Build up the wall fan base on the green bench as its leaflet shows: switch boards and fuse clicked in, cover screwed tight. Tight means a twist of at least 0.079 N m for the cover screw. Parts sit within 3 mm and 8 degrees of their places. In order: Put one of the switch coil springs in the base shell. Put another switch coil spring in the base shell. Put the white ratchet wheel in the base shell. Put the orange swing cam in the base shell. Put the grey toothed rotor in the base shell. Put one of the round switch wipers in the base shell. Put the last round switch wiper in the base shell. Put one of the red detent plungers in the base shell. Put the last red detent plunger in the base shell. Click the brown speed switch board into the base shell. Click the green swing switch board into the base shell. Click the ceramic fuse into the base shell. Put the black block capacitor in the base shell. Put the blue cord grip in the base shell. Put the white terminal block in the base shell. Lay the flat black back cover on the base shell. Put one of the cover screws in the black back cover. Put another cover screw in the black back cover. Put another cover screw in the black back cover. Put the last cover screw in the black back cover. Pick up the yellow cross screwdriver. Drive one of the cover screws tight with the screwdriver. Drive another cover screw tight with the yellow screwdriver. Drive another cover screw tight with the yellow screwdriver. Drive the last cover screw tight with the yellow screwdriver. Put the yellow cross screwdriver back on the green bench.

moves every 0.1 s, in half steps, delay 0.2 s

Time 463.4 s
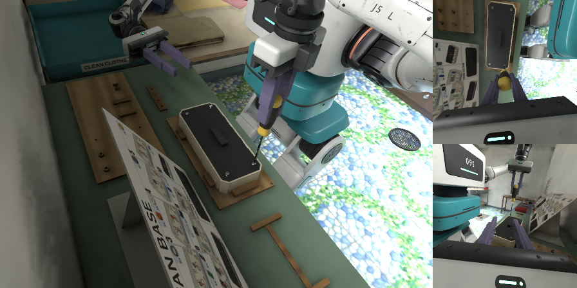C548 R489611414575507434434500425044e468583524 L536595355501600501567499574029e595541311

L500498503500410500500e507484507
L500498500500412500500e509484509
L498500497502412499500e509484509
L498500501500412500500e509484509
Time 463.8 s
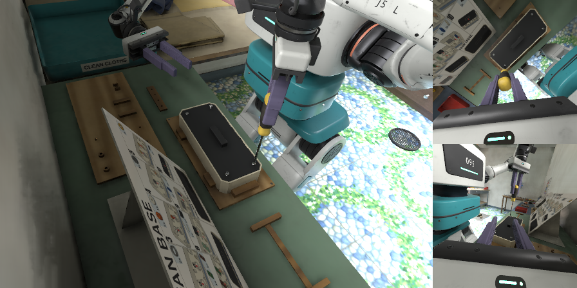C548 R489611414575507434434500425044e468582524 L536595355500600501505499600029e597537313

L500500500500410500500e507488507
L500500500500410500500e506492505
L500498500500412500500
L500498500500412500500
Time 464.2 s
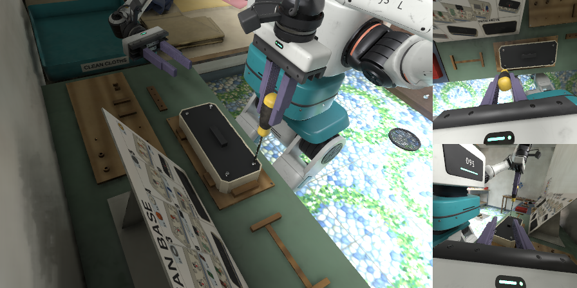C548 R489611414575507434434500425044e468583524 L536595355500600501440499580029e599534315

L500498500500412500500
L501500502500410500500e509478513
L500500500500430500500e509480513
L498500501500468500500
